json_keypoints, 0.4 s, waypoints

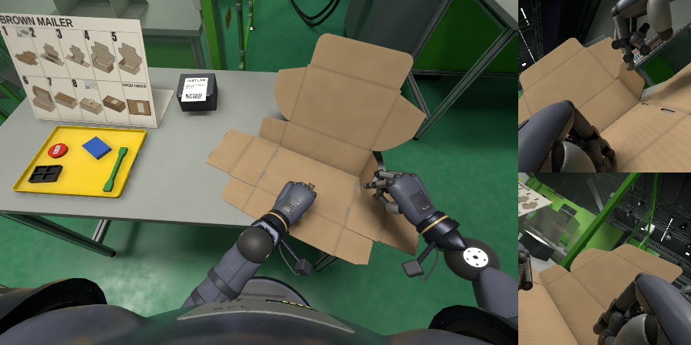R 401 -244 883, 61 35 -71, 62 35 70, 0, tips 21 44 80, 18 47 124, 6 44 74, -10 40 66, -22 39 60. L 392 -116 810, 50 -39 -77, -62 45 -64, 0, tips 21 -44 80, 17 -50 125, 6 -44 74, -10 -40 66, -22 -39 60. Camera 117 4 1375, 53 3 -85, 6 -100 0
{"right": {"points": [327.7, -286.0, 969.1, 394.4, -247.8, 876.4, 406.8, -240.7, 890.4], "thumb": [20.7, 44.3, 80.1], "index": [17.7, 46.6, 124.2], "middle": [6.2, 43.5, 74.4], "ring": [-9.9, 40.4, 66.0], "little": [-22.1, 38.9, 59.6]}, "left": {"points": [331.9, -68.5, 902.1, 386.3, -111.3, 803.5, 398.7, -120.4, 816.3], "thumb": [21.1, -44.0, 80.2], "index": [16.8, -50.2, 125.2], "middle": [6.0, -43.6, 74.0], "ring": [-9.9, -39.9, 66.3], "little": [-22.1, -39.0, 60.0]}}

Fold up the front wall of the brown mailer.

{"right": {"points": [296.5, -295.5, 962.1, 367.1, -253.5, 874.0, 378.7, -246.7, 888.8], "thumb": [21.2, 44.2, 80.5], "index": [17.6, 47.2, 124.1], "middle": [5.9, 43.6, 75.7], "ring": [-9.9, 40.6, 66.1], "little": [-22.2, 38.6, 60.3]}, "left": {"points": [335.2, -68.2, 893.8, 387.8, -110.1, 794.0, 400.2, -119.5, 806.5], "thumb": [21.6, -44.3, 80.3], "index": [15.8, -52.3, 125.2], "middle": [6.4, -43.7, 74.9], "ring": [-9.9, -39.9, 66.2], "little": [-22.5, -38.7, 60.7]}}
